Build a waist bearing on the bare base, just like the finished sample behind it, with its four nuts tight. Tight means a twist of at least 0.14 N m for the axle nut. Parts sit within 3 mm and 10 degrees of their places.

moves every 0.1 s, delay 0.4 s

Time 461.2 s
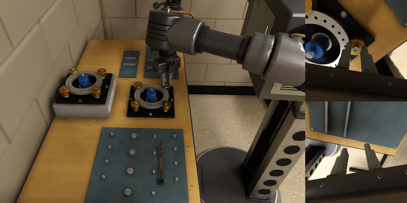C543 R530647532500600499459500591035e569559575 L520673462500600500577500564021e513582406

L500500499500500500479
L500500499
hold
hold
hold
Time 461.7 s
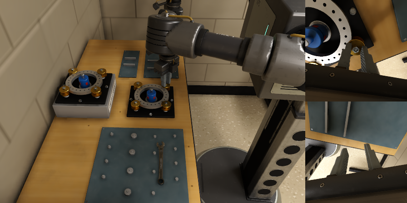C543 R530647532500600499459500591035e569559575 L520673462500600500570500572021e513583406

hold
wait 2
L500500500500523500500
L500500500500545500500
L500500500500556500500
L500500500500556500500e503483505
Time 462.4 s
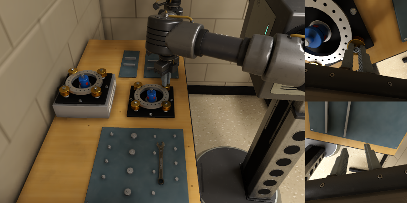C543 R530647532500600499459500591035e569559575 L520673462500600500569500572012e513583405

L500499500500556500500
L500499500500556500500
L500499500500555501500
L500499500500556501500e505483508
L500499500500557501500e503490505
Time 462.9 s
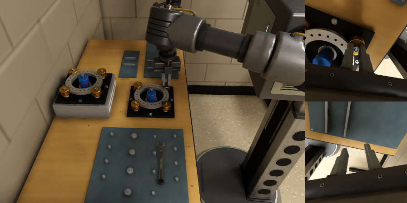C543 R530647532500600500459500591035e569560575 L520673462500600500599500489012e514576407

L500499500500556500500
L500499500500556500500e501500500
L500499500500556500500e500502499
L500499500500556500500e500501500
L500499500500556500500e499501500
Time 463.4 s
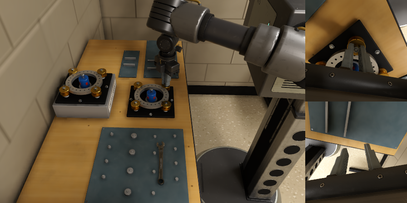C543 R530647532500600499459501591035e568559575 L520673462500600500544500410012e516570410

L500499500500556500500e500500500
L500499500500556500500e500500499
L500499500500556500500e500500499
L500499500500556500500e500498500
L500499500501556500500e499500499
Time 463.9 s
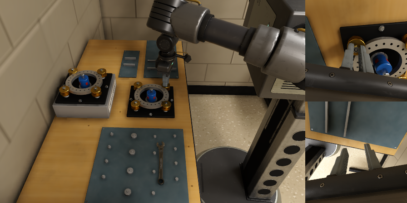C543 R530647532500600499459500591035e569559575 L520673462500600500448500415012e516571410

L500499500501556500500e499499499
L500499500500555500500e500500499
L500499500500555500500e501498501
L500499500500556500500e500498500
L500499500500557500500e500499500
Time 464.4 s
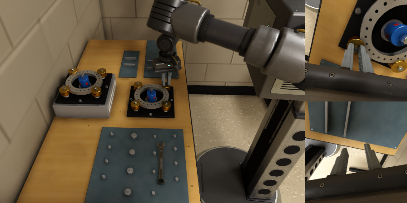C543 R530647532500600499459500591035e569559575 L520673462500600500400500499012e516571409

L500499500500557500500e501498500
L500499500500552500500
L500499500500533500500
L500499500500514500500
hold
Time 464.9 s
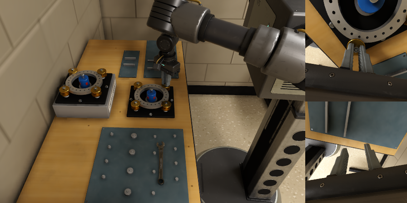C543 R530647532500600500459500591035e569560575 L520673462500600500446500584012e516571410

hold
L500499500500499500515
L500499500500500500509
hold
hold
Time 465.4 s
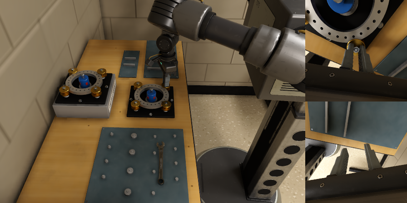C543 R530647532500600499459500591035e569560575 L520673462500600500473500596012e517569410

hold
hold
L501500500500496500500
L501500500500477500500
L500499500500457500500
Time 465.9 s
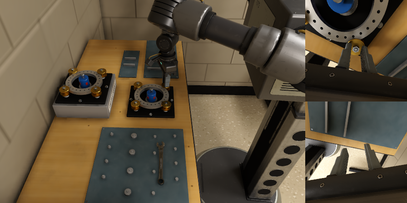C543 R530647532500600499459500591035e569560575 L520673462500600500473500596021e517568410

L499499499500446500500
L499500499500444500500
L500501500500444500500
L501500500500444500500
L500500500500444500500
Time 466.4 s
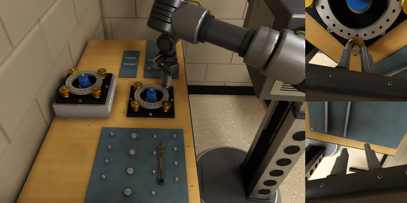C543 R530647532500600499459500591035e569560575 L520673462500600500430500571021e515572409

L500500500500444501500e499511498
Re500500500 L500500500500444500500e500503501
L501500500500444500500e500501501
Re502504500 L501501499499444500500e500501501
L500499500500444500500e500500500
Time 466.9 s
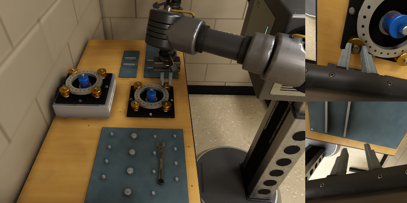C543 R530647532500600500459500591035e569559575 L520673462500600500402500478021e513580406

L500501499500445500500e500500500
L499498500500444500500e500496500
L500500499500443500500e500500501
L501499500500443500500e500499500
L500499500500444500500e500499500
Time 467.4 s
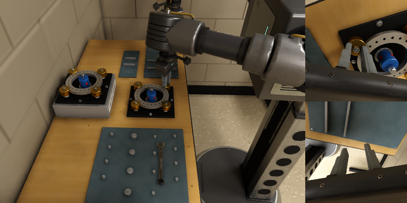C543 R530647532500600499459500591035e569559575 L520673462500600500466500406021e513580406

L501501499500445499500e500501500
L499498500500444500500e500499499
L500500499500443500500e500500500
L501501500500444500500e500503500
L499498501500444500500e500498500
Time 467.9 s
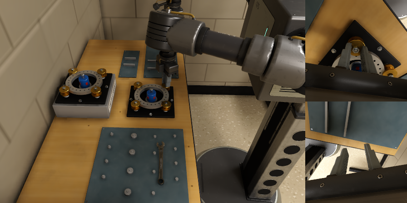C543 R530647532500600499459501591035e569560575 L520673462500600500561500421021e513580406

Re500502500 L501502499500445500500e500502500
L500499500500444500500e500496500
Re499497500 L500500500500444500500
L501501499500447500500
L500499500501466500500
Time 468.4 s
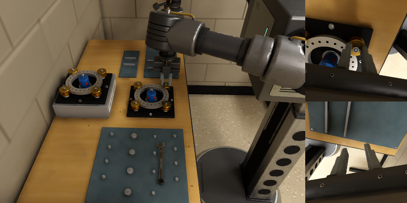C543 R530647532500600499459501591035e569561575 L520673462500600500600500509021e513580406

hold
L500500500500498500500
hold
L501500500500500500479
hold
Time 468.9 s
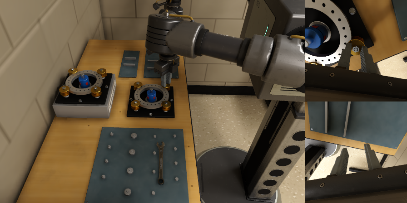C543 R530647532500600500459500591035e569560575 L520673462500600500570500572021e513583405

hold
hold
hold
hold
hold
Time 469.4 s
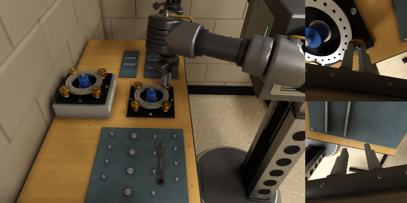C543 R530647532500600500459500591035e569560575 L520673462500600500569500572012e513583405

hold
L500500500500523500500
L500500500500545500500e502487504
Re500501500 L500500500500555500500
L500500500500556500500e504483506
L500500500500556500500
L500500500500556500500
L500500500500556501500
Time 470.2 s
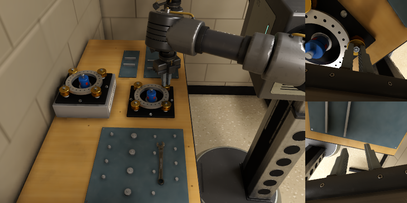C543 R530647532500600500459500591035e569559575 L520673461500600500596500529012e514579406

L500500500500557501500
L500500500500556500500e503493504
L501500500500556500500e500500501
L501500500500556500500e500501500
L501499500500556500500e500501500
